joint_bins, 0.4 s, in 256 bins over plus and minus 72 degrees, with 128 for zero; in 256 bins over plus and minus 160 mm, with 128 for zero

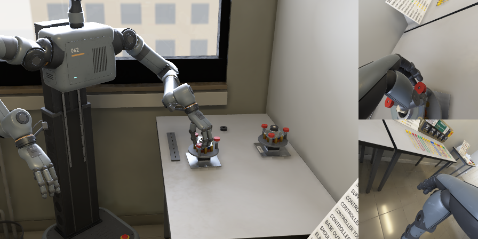R joints -13 117 -35 124 5 -14 104, 443 -406 158, 0 0 -100, 100 0 0, 96, tips 17 -13 122, 29 106 123, 6 107 125, -18 107 121. L joints 9 51 -34 117 17 -66 55, 539 243 114, 0 -1 -100, -100 -8 0, 29, tips 17 -24 123, 26 -70 125, 6 -70 124, -13 -40 64. Torso joints 740. Base. Camera 1541 -894 883, -64 65 -40, 71 71 1

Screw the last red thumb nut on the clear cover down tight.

128 128 128 128 128 128 128 255 128 128 128 128 128 128 128 128 128 128 128 128 128 127 128 128 127 127 130 77 128 128 128 128 128 128 128 128 128 128 128 129 128 128 128 128
